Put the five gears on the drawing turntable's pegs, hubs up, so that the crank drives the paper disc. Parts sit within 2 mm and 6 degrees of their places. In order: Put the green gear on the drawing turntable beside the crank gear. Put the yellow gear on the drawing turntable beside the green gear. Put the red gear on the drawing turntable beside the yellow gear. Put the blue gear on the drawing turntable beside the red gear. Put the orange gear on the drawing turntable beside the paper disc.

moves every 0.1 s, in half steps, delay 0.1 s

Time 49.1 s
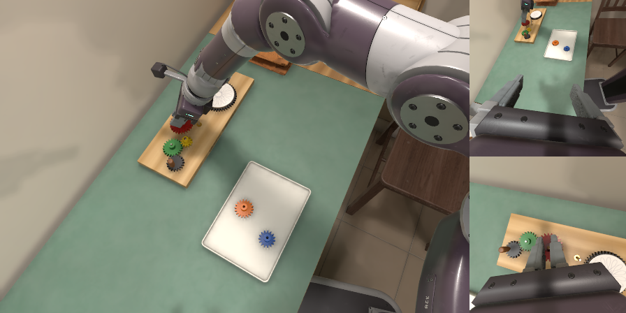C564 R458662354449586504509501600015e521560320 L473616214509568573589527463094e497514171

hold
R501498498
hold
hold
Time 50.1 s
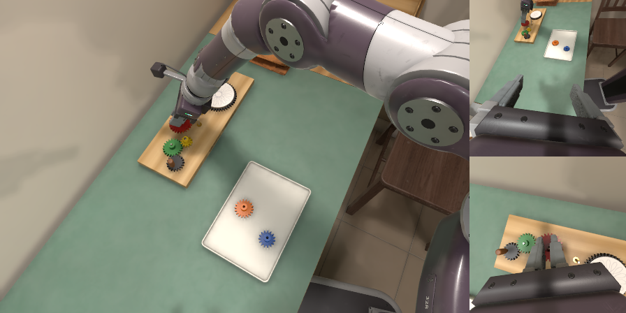C564 R458663354449586504509500600015e521562320 L473616214510568573589527463094e497514171

hold
hold
R502498499501500502500
R502502499
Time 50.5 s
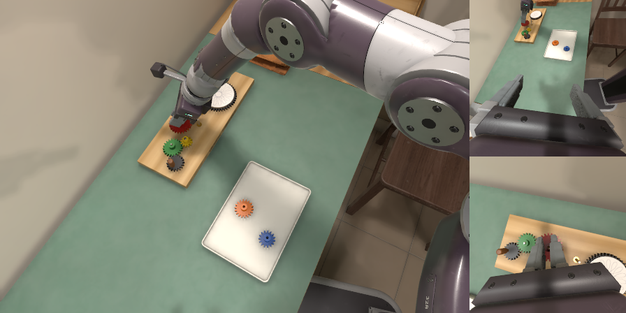C564 R458663354449586504509500600015e521561320 L473616214510568573589527463094e497514171

R502504499501498502500
R501504498
R503506497
R503506497
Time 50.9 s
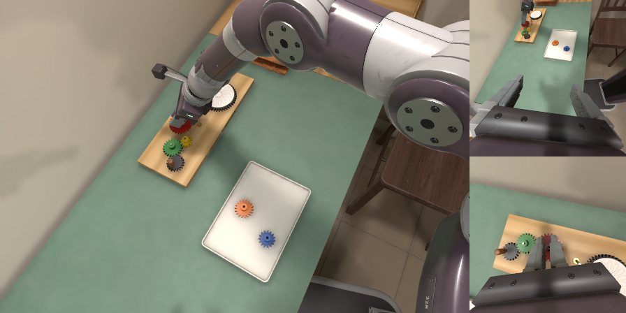C564 R458664354448585504508500600015e521563320 L473616214510568573589527463094e497514171

R502506499
R501508498
R501508498
R501510498
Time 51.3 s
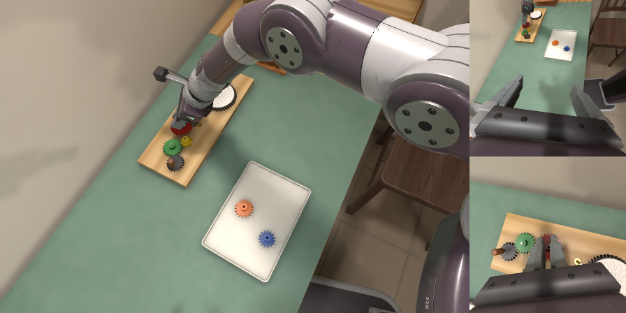C564 R458666354448585504508500600015e521565320 L473616214510568573589527463094e497514171

R501508498
R501506498
R501506498
R501508498
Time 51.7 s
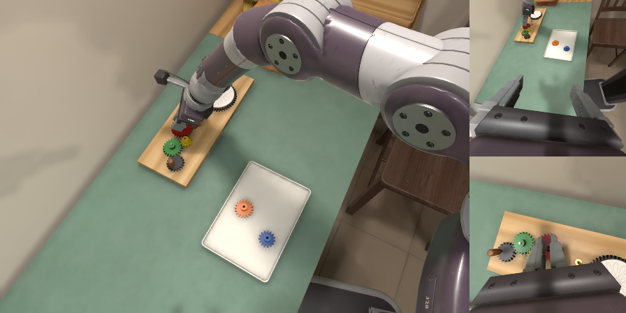C564 R458669354448586504508500600015e521567320 L473616214510568573589527463094e497514171

R501508498
R501506498
hold
hold
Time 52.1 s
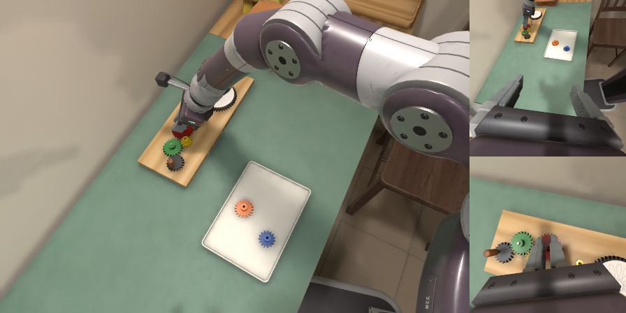C564 R458670354448585504508500600015e521569320 L473616214510568573589527463094e497514171

hold
R501500498500500500510
R501500498500500500509
hold
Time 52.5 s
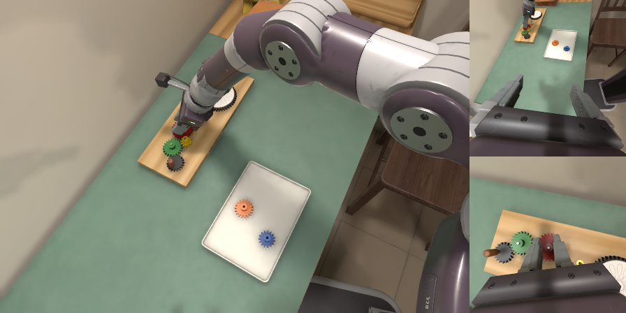C564 R458671354448586504508500600025e521569320 L473616214510568573589527463094e497514171

hold
R504496499
R504484499
R505472495
R515468479
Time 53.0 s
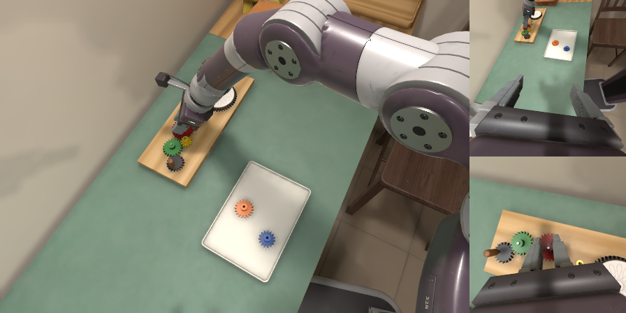C564 R458670354448586504508500600024e521568320 L473616214510568573589527463094e497514171

R532474458
R549478437500496500500
R564486418501492498500
R569492406501484498500
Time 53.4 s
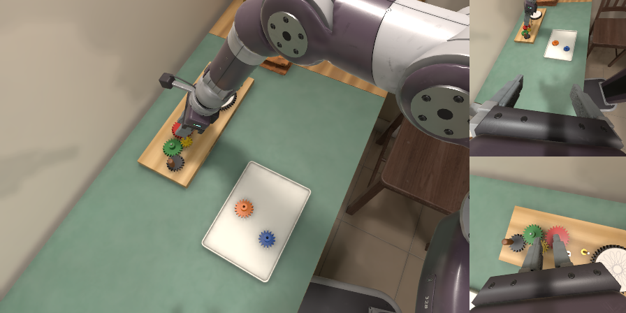C564 R463664347448585504507500600024e522557318 L473616214510568573589527463094e497514171

R570496402499476498503
R568498402499470496500e510472483 Le499502502
R569500404499466496500
R569502404499462496500
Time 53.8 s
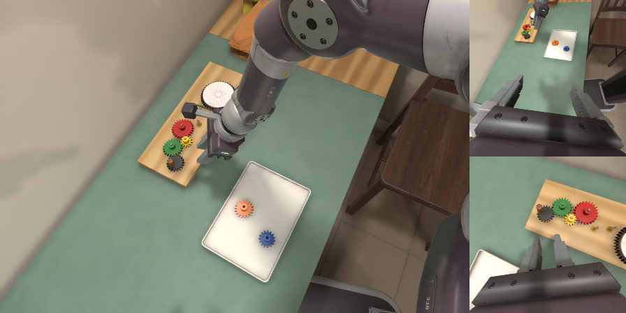C564 R477663327449586497492498600027e525549313 L473616213510568573589527463094e497514171

R569504404499460496505
R569504404499462496500
R571506404499464498500
R569508406498468499500
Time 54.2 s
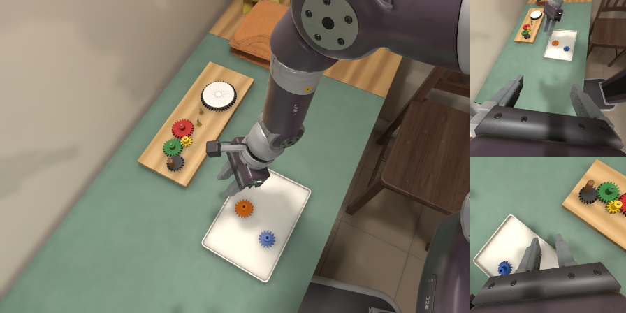C564 R493664304454587483463498593032e528545307 L473616213510568573589527463094e497514171

R568512408498474499500
R561516419499482498500
R552520432499490498500
R537526452
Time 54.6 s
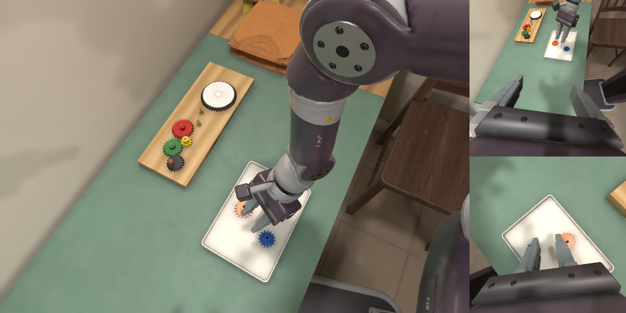C564 R504666287458588476449499586032e528547302 L473616213510568573589527463094e497514171

R523532471
R511528487
R505518496
R504508499
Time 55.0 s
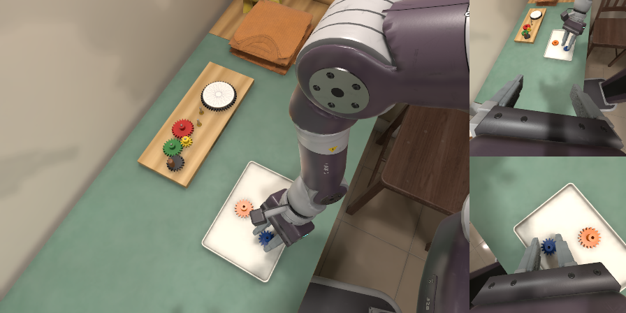C564 R509673280459588475448499585032e528554298 L473616213510568573589527463094e497514171

hold
hold
hold
hold
hold
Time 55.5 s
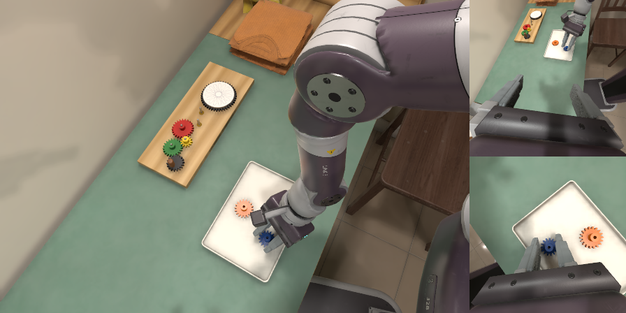C564 R510674280459588475448500585032e527555298 L473616213510568573589527463094e497514171

R501498502
R501498504
R501500502
hold
hold
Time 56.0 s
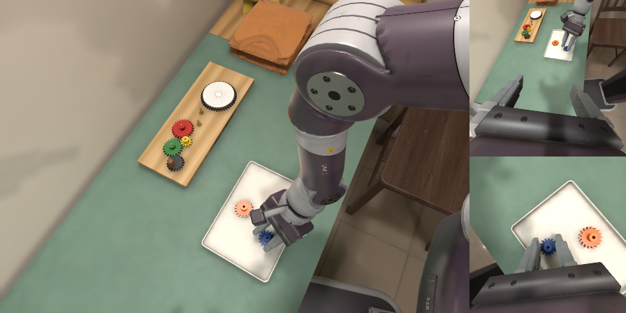C564 R509674280459588475448500585032e528555299 L473616213510568573589527463094e497514171

hold
R504498499500500500492
R506500498500500500468
hold
hold
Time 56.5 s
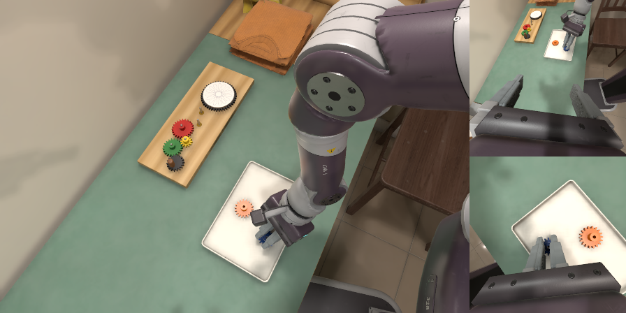C564 R510674280459588475448500585014e528555299 L473616213510568573589527463094e497514171

hold
R502498501
R501488502
R494474510
R483460530
R472452549500502500500
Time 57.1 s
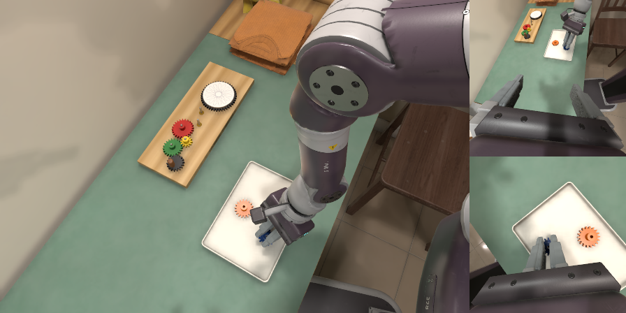C564 R509672281459588475448500585014e528553299 L473616213510568573589527463094e497514171

R463458568500508500500
R454466581498516501500
R449474587500524500500
R448480589501530502500
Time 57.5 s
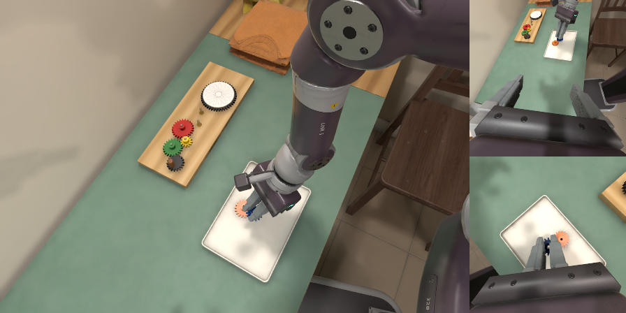C564 R502663295457587477453500588014e530544306 L473616213510568573589527463094e497514171

R453484586502534501500
R456488581502536499500
R455490579502536499500
R457494578501536502500
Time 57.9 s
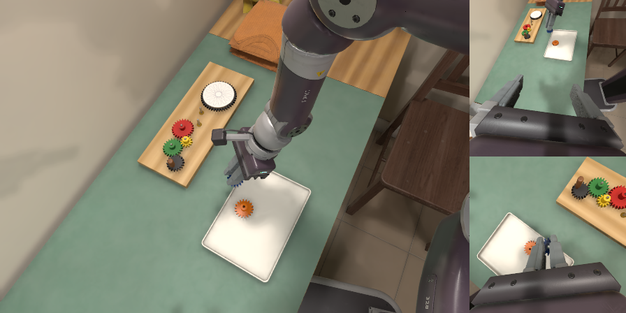C564 R492660315453588488475500597014e530542311 L473616213510568573589527463094e497514171

R455496583501536502500
R454498588502534501500
R452498590502530501500
R452500588502526501500
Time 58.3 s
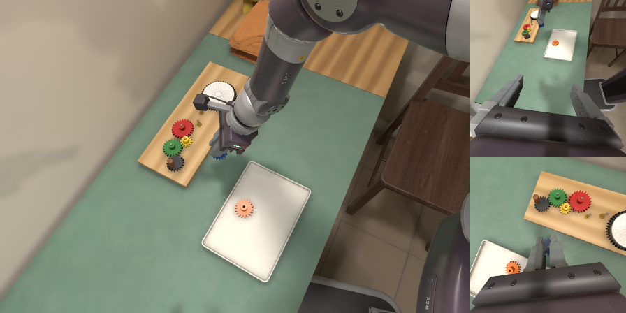C564 R482659333452588500501500600014e528544315 L473616213509568573589527463094e497514171

R454504579502516499500
R459506569501508502500
R467508559
R475508544
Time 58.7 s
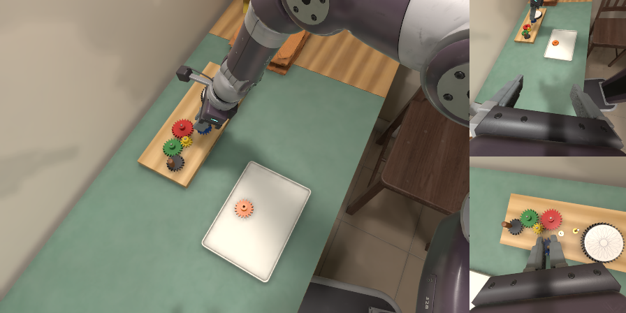C564 R473660351452588506513500599014e525551321 L473616214509568573589527463094e497514171

R485506527
R491504513
R497502503
hold
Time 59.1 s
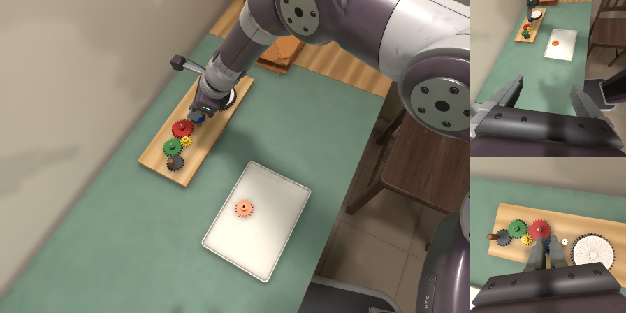C564 R469662358452587507514500599014e525557324 L473616214510568573589527463094e497514171

R501498498
hold
R501498498500502500500
R501502498502514499500
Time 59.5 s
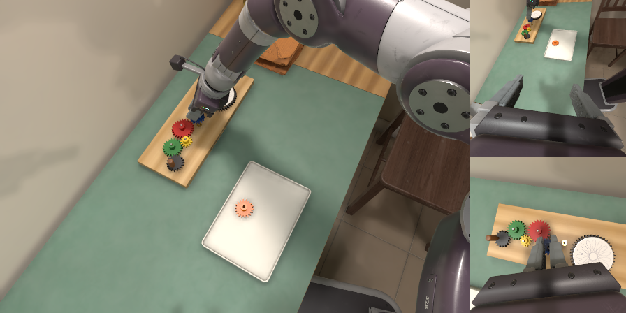C564 R469662358452587507514500599014e525557324 L473616214510568573589527463094e497514171

R503506497502522499500
R503508497500516500500
R503506497500506500500
R503506497
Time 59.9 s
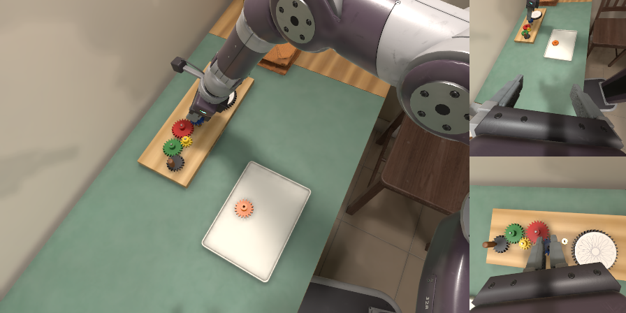C564 R469664358453587513525500597014e524558322 L473616213510568573589527463094e497514171

R501508498
R501508498
R501508498
R501508498
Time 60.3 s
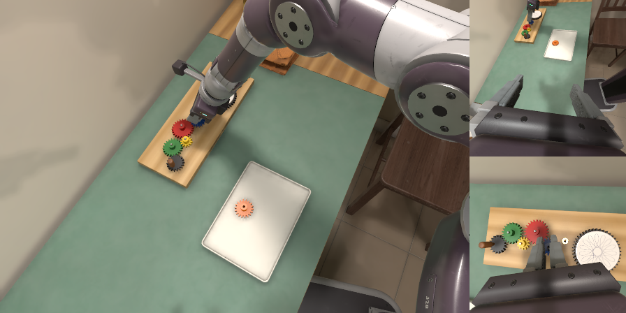C564 R469667358453587513525500597014e524560322 L473616214510568573589527463094e497514171

R501508498
R501508498
R501508498
R501508498
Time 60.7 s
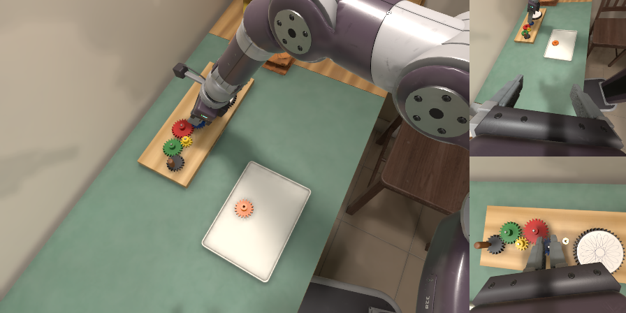C564 R469669358453587513525500597014e523561322 L473616214510568573589527463094e497514171

R503506497
R503506497
R503504497
R501506498
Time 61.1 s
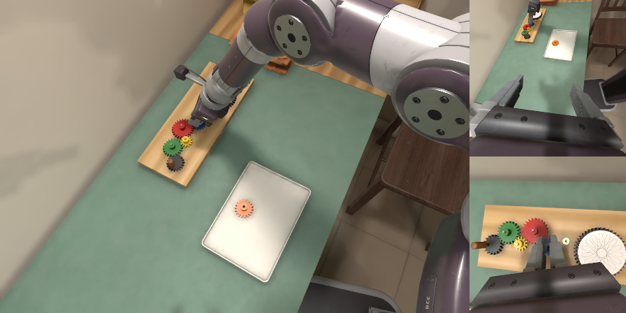C564 R468670358453587513525499597014e524563322 L473616213510568573589527463094e497514171

hold
hold
hold
R503508497
R503512497
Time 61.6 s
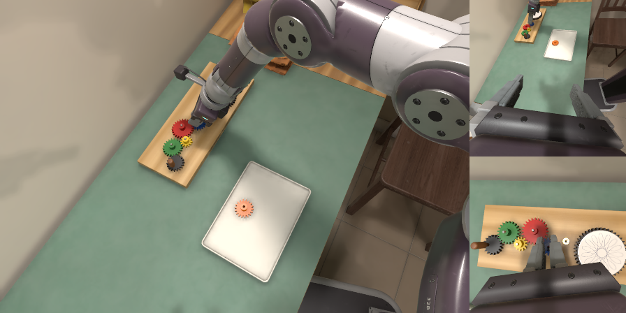C564 R468670358453587513525499597014e523563322 L473616213510568573589527463094e497514171

hold
hold
hold
hold
R503516497
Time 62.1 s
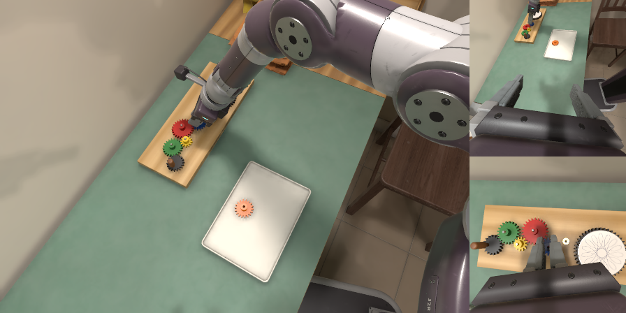C564 R468670358453587513525499597014e524564322 L473616213510568573589527463094e497514171

R503518497
hold
R503516497
hold
